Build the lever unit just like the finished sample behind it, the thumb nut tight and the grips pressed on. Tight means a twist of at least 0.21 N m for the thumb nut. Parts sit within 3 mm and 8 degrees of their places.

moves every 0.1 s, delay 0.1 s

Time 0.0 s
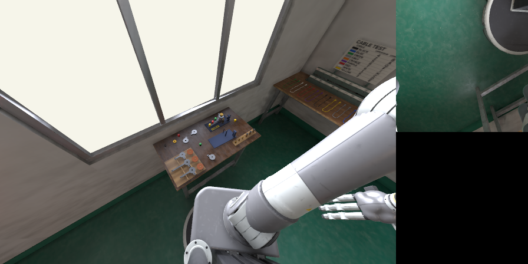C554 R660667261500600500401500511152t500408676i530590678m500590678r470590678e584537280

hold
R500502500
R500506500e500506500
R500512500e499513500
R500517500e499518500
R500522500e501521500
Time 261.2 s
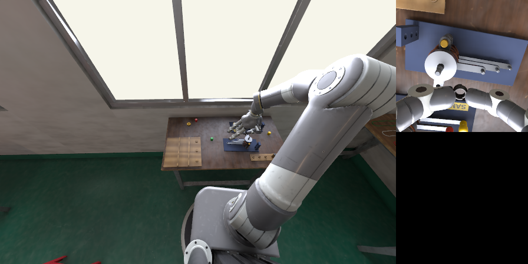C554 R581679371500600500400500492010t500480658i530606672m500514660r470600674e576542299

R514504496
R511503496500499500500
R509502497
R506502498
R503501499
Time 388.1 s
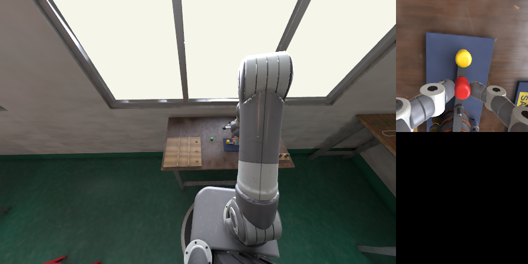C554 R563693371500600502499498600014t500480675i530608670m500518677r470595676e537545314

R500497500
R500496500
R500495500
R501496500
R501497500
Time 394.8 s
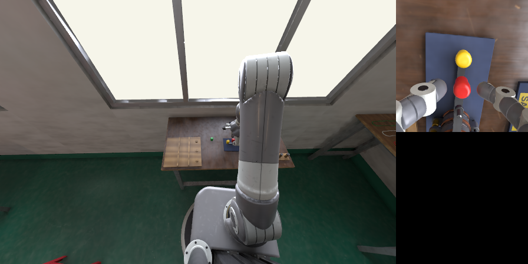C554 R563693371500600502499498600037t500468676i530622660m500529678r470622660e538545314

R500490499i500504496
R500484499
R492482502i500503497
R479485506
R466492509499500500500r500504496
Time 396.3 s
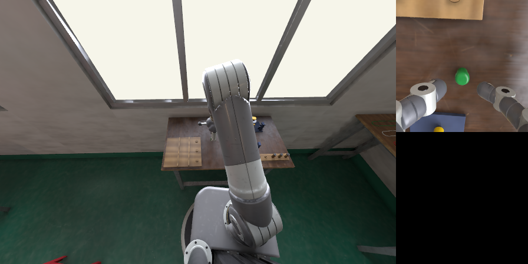C554 R526695380500600500499500600037t500468676i530618663m500529678r470622660e518551316

Ri500503497
hold
R500501500
R500503500
R501507500t500502500i500509492m500497500r500502498
R501511500t500505499i500507494m500492498r500500499
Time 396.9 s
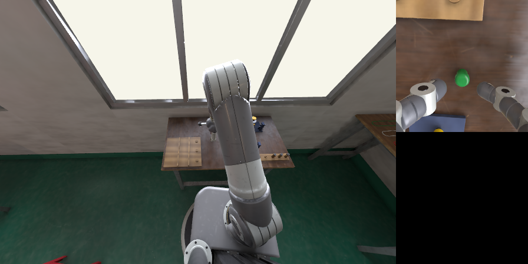C554 R527697380500600500500500600037t500468676i530616665m500529678r470622660e518552317

R501513500t500502499i500508493m500496499r500503497
R501514500t500500501i500507494m500501500r500503497
R501513500500500500500t500499501i500503497m500504501r500503497
R501508500i500505496r500503497
R500504500r500503497
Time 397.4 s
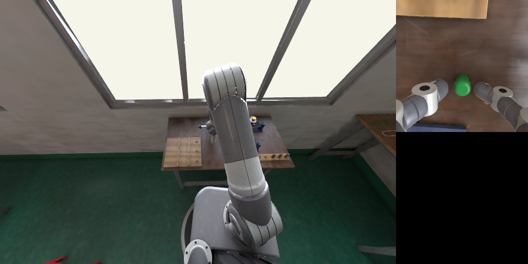C554 R527704380500600500500500600033t500470676i530622659m500527678r470618663e518556321

Rr500503497
hold
hold
Rt500505500m500497500r500509492
Rm500496500
Rt500505500m500496500
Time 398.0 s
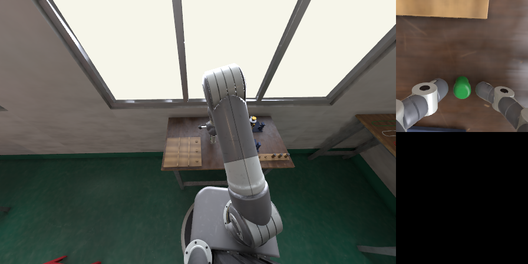C554 R527704380500600500499500600031t500472676i530625657m500526678r470618663e518556321

Rt500505500m500496500
Rt500505500m500496500
Rt500505500m500496500
Rt500505500m500496500
Rt500501500m500499500
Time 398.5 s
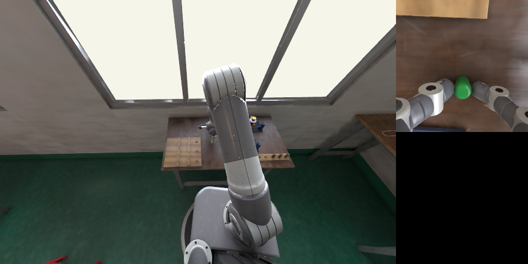C554 R527704380500600500499500600019t500479676i530625657m500521678r470620661e518556321

Rt500508496i500497503m500487495r500502498
Rt500516493i500493506m500475489r500499501
Rt500522490i500493506m500467484r500495504
Ri500492506r500493505
Ri500492506m500468484r500493505
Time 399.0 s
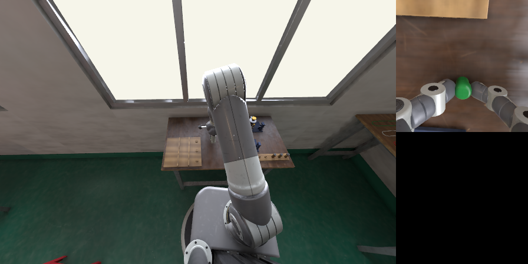C554 R527704380500600500499500600015t500481675i530617663m500519677r470614666e518556321

Ri500492506r500496503
Ri500492505
R500499500t500524489i500492505m500463481r500501499
R501496500t500526487i500493504m500460478
R503492499t500527487i500492504
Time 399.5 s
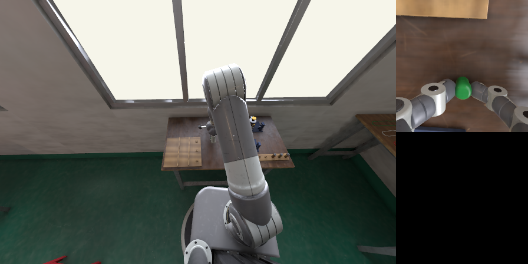C554 R527703380500600500499500600014t500481675i530605671m500519677r470608670e518555321

R504484498r500497502
R505476498i500494503m500459478r500495503
R507469498i500494503m500459477
R511466498
R518467497
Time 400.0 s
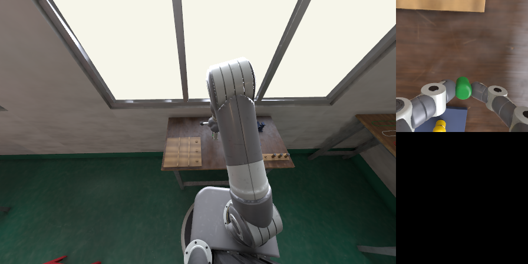C554 R531690379500600501499499600014t500481675i530596676m500519677r470603673e521547313

R527472494r500498501
R536481492
R543489491500500500500
R546494490501500500500
R547495490r500498501e518495496
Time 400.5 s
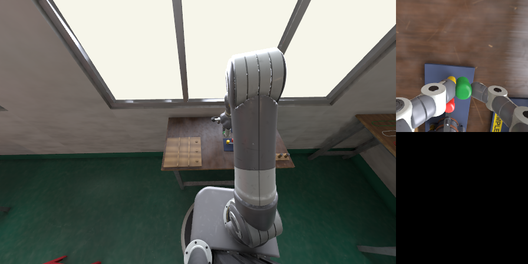C554 R551680374500600502499498600014t500481675i530595676m500519677r470602674e531540306

R546496490e516497498
R542498491500500499500
R531504493
R517510496
R507512498
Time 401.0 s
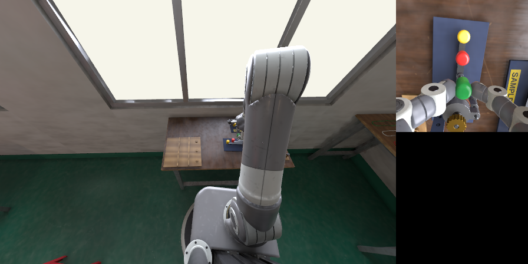C554 R570681370500600502499498600014t500481675i530595676m500519677r470600674e539540308

R503510500
R502506500
R501503500501500500500
hold
R500500499
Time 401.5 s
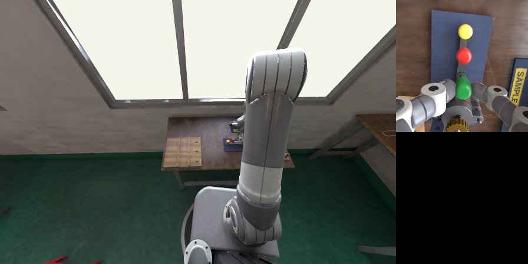C554 R571684370500600503499497600014t500481675i530595676m500519677r470600674e540542309

hold
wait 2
R499501500
hold
R499502500
R500502500
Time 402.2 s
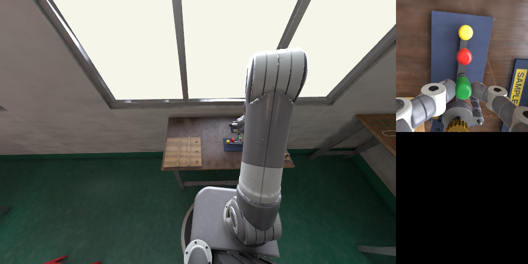C554 R571685370500600503499497600014t500481675i530595676m500519677r470600674e540542310

R500503500
R500503500
R500503499
R500502499
R500503500
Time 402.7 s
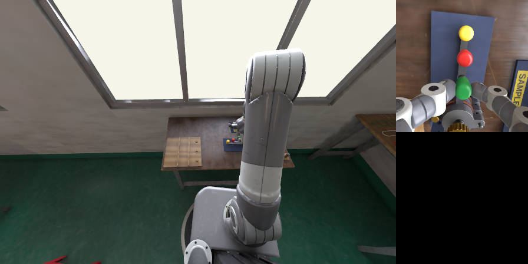C554 R571686370500600503499497600014t500481675i530595676m500519677r470600674e540542310

R500503500
R500503500
R500502500
R500502500
hold
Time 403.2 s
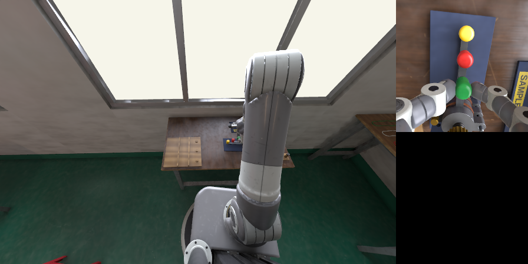C554 R571688370500600503499497600014t500481675i530595676m500519677r470600674e540543311

R500501500
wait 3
R500501500
R500502500
R500503500
R500504500
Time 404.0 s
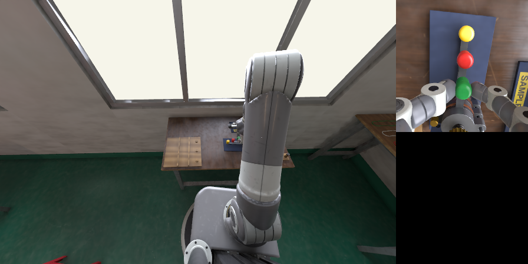C554 R571688370500600503499497600014t500481675i530595676m500519677r470600674e540543312

R499505500
R499506500
R500507500
R500508500
R500510500
hold
R500511500
hold
R499512500
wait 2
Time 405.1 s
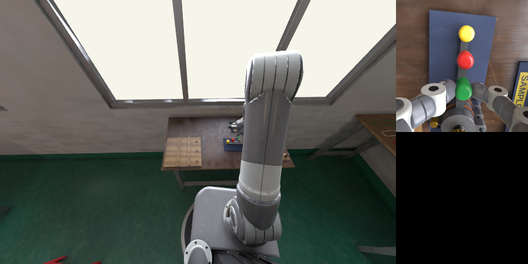C554 R571689370500600503499497600014t500482674i530595676m500519677r470600674e541544313

R499511500
hold
R499509500
R499508500
R499506500
R500504500
R500503500
R500501500
R500500500
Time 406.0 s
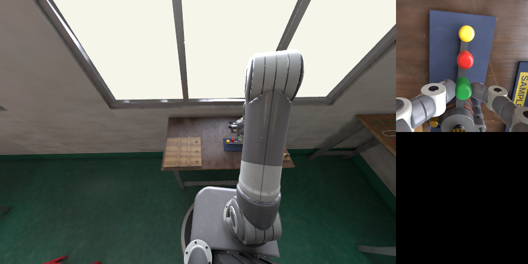C554 R571688370500600503499497600014t500481675i530595676m500519677r470600674e541543312

R499499500
R499498500
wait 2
Rt500514494m500478491
Rt500501500m500499500
Rt500499500m500501500
Rt500498500m500502500
Rt500497499m500503499
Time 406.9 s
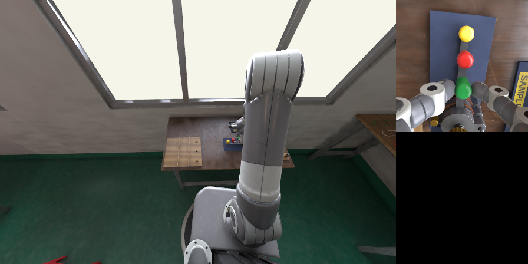C554 R570688370500600503499497600019t500479676i530595676m500522678r470600674e540543311

Rt500491500i500509496m500507500r500507496
Rt500490500i500517491m500508500r500514491
Ri500521487m500505501r500519487
Ri500518487
Rr500511491
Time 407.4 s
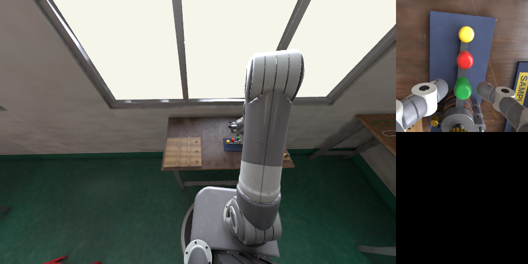C554 R570688370500600503499497600037t500469675i530615665m500529678r470618663e540543311

Ri500508493
Ri500505496r500504496
Ri500504497
Rr500502499
hold
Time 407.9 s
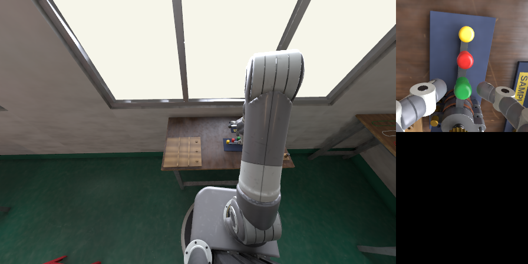C554 R570688370500600503499497600037t500468675i530625657m500529678r470624657e540543311

R500498500
R500494500
R500488500
R501481499
R502475499500502500500m500501500
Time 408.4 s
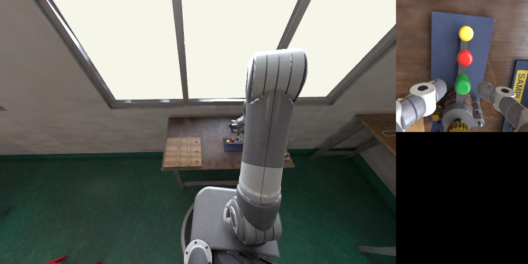C554 R571683370500600503499497600037t500468675i530625657m500529678r470625657e540541308

R503473498500506499500
R506478497500510497500
R509488496499514495500
R512497496498517495500m500499500
R512501496499517494500
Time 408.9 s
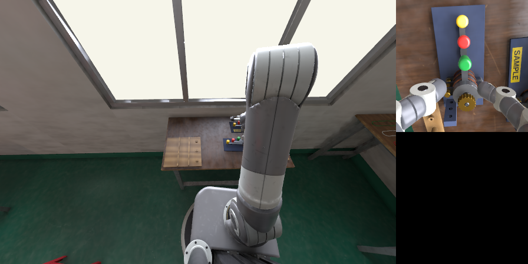C554 R575673368506600501521497598038t500468675i530625657m500530678r470625657e536537303

R512502495499517494500
R512502495498517494500e484508510
R512502496498517495500t500501500m500497499r500499501e484510511
R512502496497517495500m500499500r500499500
R512501496497517495500r500500499
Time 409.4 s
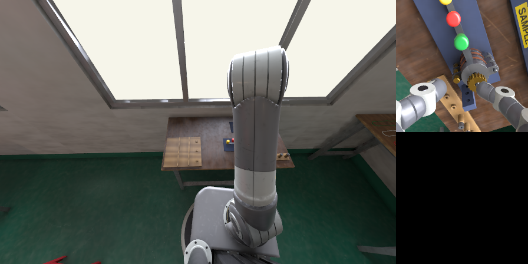C554 R582674365516599494552497586035t500469675i530625657m500528678r470624658e529541307

R512502496497517495500m500501500r500501499
R512502496496518495500
R512501496496517496500
R513502496496517496500
R513502496496517496500
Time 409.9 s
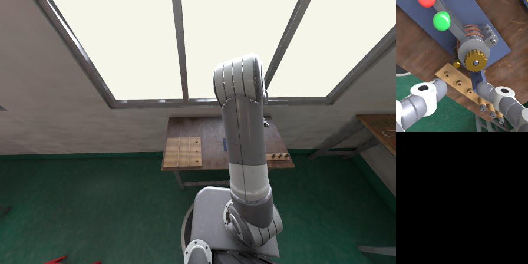C554 R589675363520596481577497564036t500469675i530625657m500528678r470625657e524549315

R513502496496517496500t500501500m500498500r500499501
R513502495495517497500t500506499i500497502m500490498r500495504
R513502495495517498500t500502500i500499500m500496499r500499501
R512502496495517498500t500500501i500501499m500502501r500501499
R513502496495517498500
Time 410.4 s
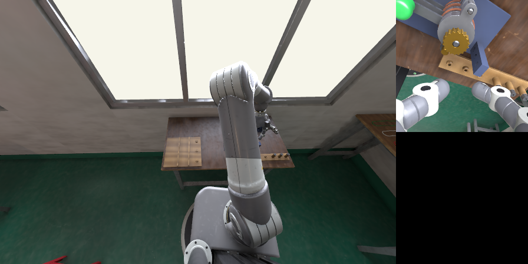C554 R596676360516593466594496535029t500472675i530623658m500524677r470623658e525558325

R513502496495517498500
R514501495494517499500m500501500
R514501495494517499500
R513502496495517499500
R513502496495517500500
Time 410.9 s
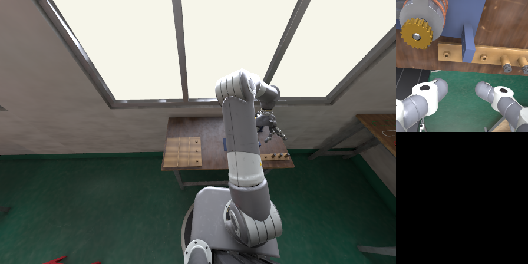C554 R603677357505588453600496503033t500470676i530625657m500527678r470625657e532568334

R514502495495517501500
R515502495494517501500
R514502495494517501500t500501500m500499500
R513502496495517501500
R514502495495518502500
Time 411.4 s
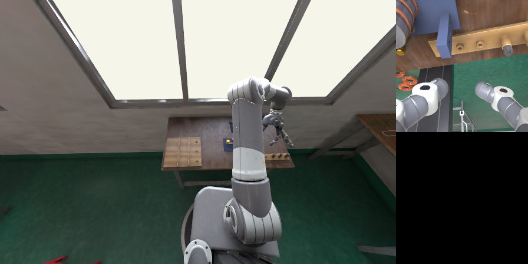C554 R610677354487583446595495471032t500471676i530625657m500526678r470625657e546578340

R515502494495518502500
R514503494495517503500
R513502494496517503500
R514502494496517503500
R514503494496517504500
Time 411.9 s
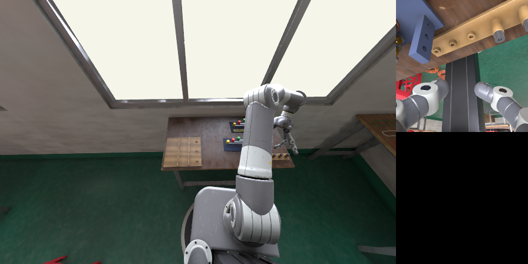C554 R617678351465577446581495441032t500471676i530625657m500526678r470625657e563586341

R514505495496518504500
R514506494496518504500
R514507493496517505500t500501500
R514510493497517506500
R514514494497517506500
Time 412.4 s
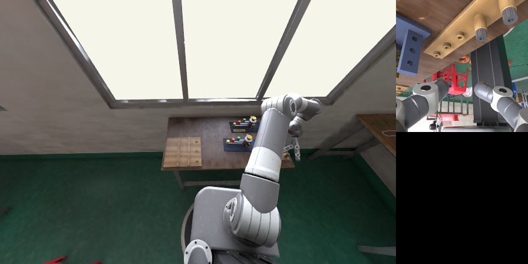C554 R624682348442569456557496418031t500472676i530625657m500526678r470625657e583595338

R513519494497517506500
R512521494498516506500
R510521494498514506500
R508517495499511504500e525514486
R505512496500508503500e518506488
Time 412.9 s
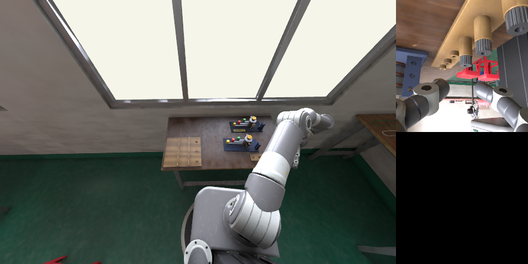C554 R630693345425560471533496406031t500472676i530625657m500526678r470625657e600607330

R503505498500504501500e510503493
hold
R500500501500500500500
R500499500
hold
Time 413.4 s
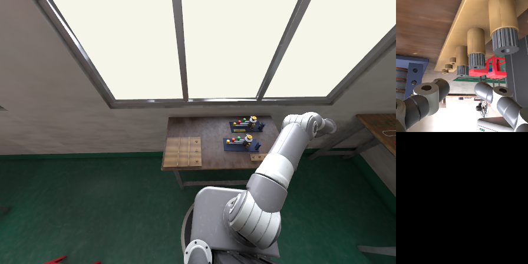C554 R631693345423559474530496405031t500472676i530625657m500526678r470625657e603608328

hold
R499501500
R500503500t500501500m500499500
R500505500
R499507500
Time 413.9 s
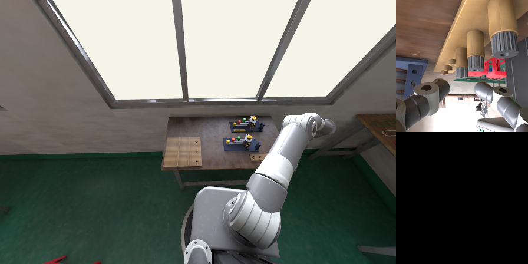C554 R631695345423559474530496405030t500473676i530625657m500526678r470625657e603608328

R499509500t500504499i500498501m500495499r500499501
R500509500t500501500i500499500m500499500r500501500
R500506500i500501499
R500503500i500502499
hold
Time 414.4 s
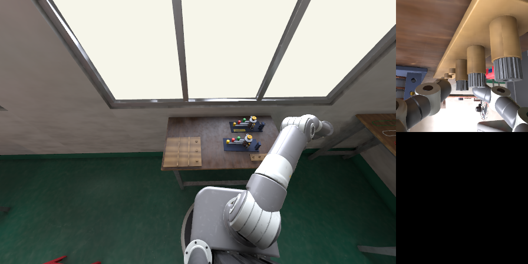C554 R630698345423559474530496405026t500474676i530625656m500524678r470625657e604611328

R500501500
hold
hold
Rt500504500m500496500
Rt500505500
Rt500505500m500496500
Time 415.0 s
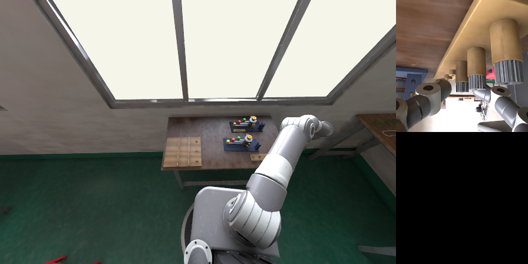C554 R630699345423559474530496405022t500476676i530625657m500521678r470624658e604612328

Rt500505500m500496500
Rt500505500m500496500
Rt500505500m500496500
Rt500502500m500495500
Rt500505498i500499501m500492497r500499500
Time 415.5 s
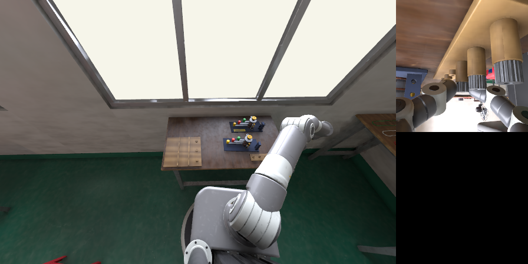C554 R631699345423559474530496405013t500482676i530625657m500518678r470624658e604612328

Rt500510495i500495504m500484493r500496504
Rt500515493i500491507m500477489r500492506
Ri500492506m500479490r500492506
Rt500515494i500492506m500478490r500492506
Ri500492505r500492505
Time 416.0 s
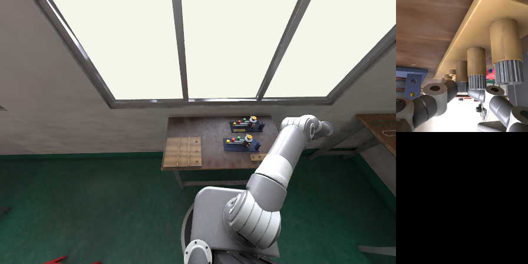C554 R630699345423559474530496405010t500483675i530615664m500516677r470614666e604612328

Ri500492505r500492505
Ri500492505r500492505
Ri500492505r500492505
R500499499i500492505r500492504
R500497499i500492504
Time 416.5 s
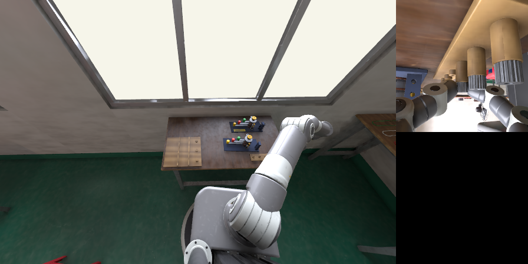C554 R630698345423559474530496405010t500483675i530603672m500516677r470601674e603611328

R500494500i500492504r500496502
R500492500r500496502
R500490500
R500489500
R500488500
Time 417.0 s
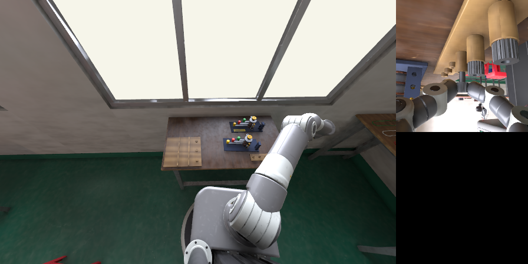C554 R631694345423559474530496405010t500483675i530595676m500516677r470595676e603608328

R500488500
R500489500
R500492500
R500494500
R500496500
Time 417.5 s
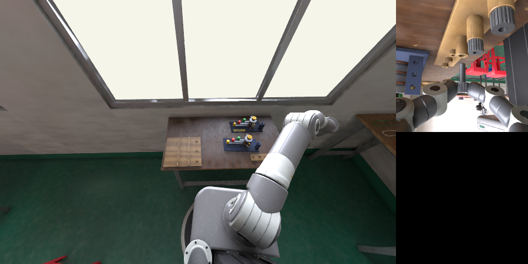C554 R631689345423559474530496405010t500483675i530595676m500516677r470595676e603604327

hold
hold
hold
R499499501500499499500
R499498501501496498500
R498496503501492497500
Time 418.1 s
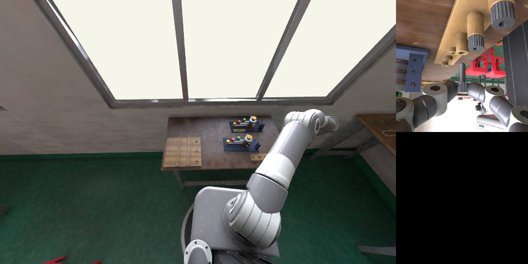C554 R630688345425560472532497405010t500483675i530595676m500516677r470595676e601603328

R497495504501488496500
R496494505502485495500
R495493506503484494500
R495493506503483494500
R495494506504483494500
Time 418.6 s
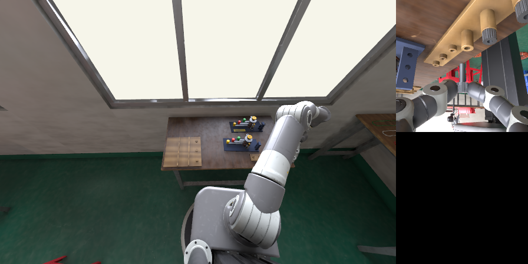C554 R629685348441568457556496418010t500483675i530595676m500516677r470595676e591597334

R496495505504483493500
R496496504504483493500
R495498504505483494500e467484510
R496499503506483494500
R496499503506483494500
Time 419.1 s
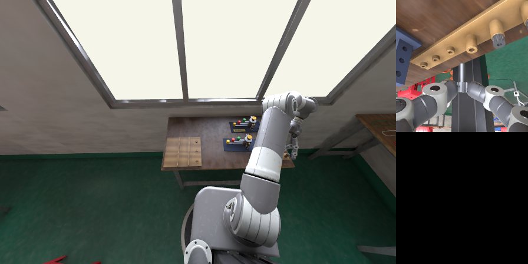C554 R627685349465578448579495439010t500483675i530595676m500516677r470595676e575589339

R496499503507483494500
R496499503507484494500
R496499502508484495500
R497500502508484495500
R497500502508484495500
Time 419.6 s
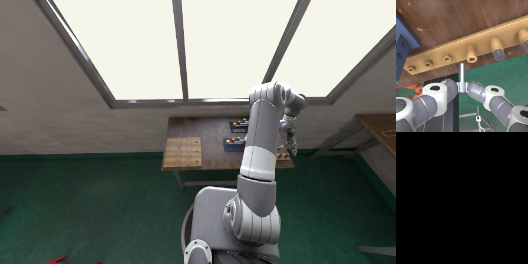C554 R626685351489588453594494466010t500483675i530595676m500516677r470595676e560577338

R496500502508483496500
R496500501509483497500
R497501501509484498500
R497501501509484498500
R497501501509484498500
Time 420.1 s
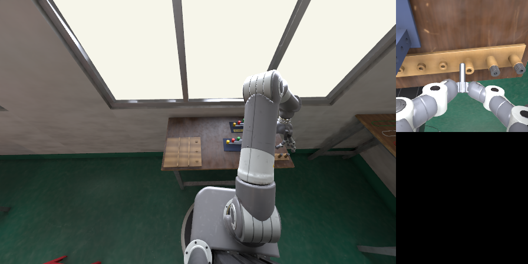C554 R624686352506594468600492496010t500483675i530595676m500516677r470595676e551564332

R497501501509484499500
R498501501509484500500
R499502501509485500500
R499501500510485501500
R498501500510484501500
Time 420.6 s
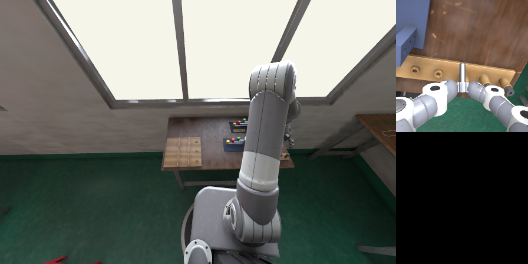C554 R623687353514598488596490525010t500483675i530595676m500516677r470595676e552553322

R499501500509484502500
R499502501509484503500
R499502501509485503500
R499501500509485504500
R499501501509485505500
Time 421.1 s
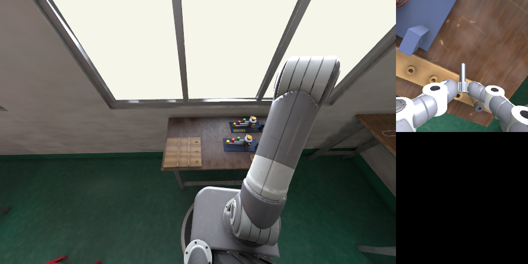C554 R623688354509599508585488551010t500483675i530595676m500516677r470595676e564545310

R499502501508485505500
R499502501508484506500
R499502501508484507500
R500503500507485507500
R500504501507485507500
